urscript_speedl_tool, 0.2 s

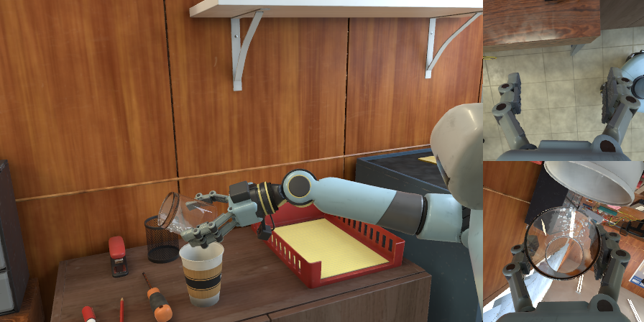R -116 311 729, -96 29 6, 7 43 -90, 77. L -379 348 190, -13 90 41, 97 4 24, 104. Camera 489, -1 25 97, 100 3 0

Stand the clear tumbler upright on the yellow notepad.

speedl(in_tool([0.001, -0.013, -0.024, 0.16, -0.47, 0.20]), a=5) # right
rq_move(121) # right
speedl(in_tool([0.000, 0.000, 0.000, 0.00, 0.00, 0.00]), a=5) # left
rq_move(0) # left
